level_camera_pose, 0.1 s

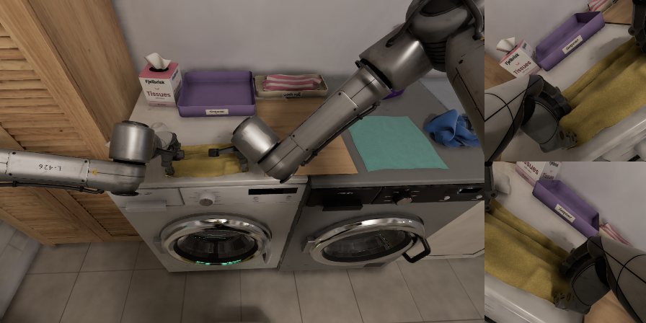R 1 527 462, 0 100 4, -6 -4 100, 35, tips 14 25 134, 25 76 135, 6 76 135, -11 77 131. L -203 528 451, 0 100 4, 0 4 -100, 35, tips 14 -25 134, 25 -76 135, 6 -76 135, -11 -78 132. Base. Head 0 49. Camera 547, 0 76 66, 100 0 0
R500632365500600504494496600035t500500500i500500500m500500500r500500500 L449632363500600504500504400035t500500500i500500500m500500500r500500500 B500500500 E500500

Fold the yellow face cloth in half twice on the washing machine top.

Rm500501500r500501500 L449632363500600504500504400036i500499500m500501499
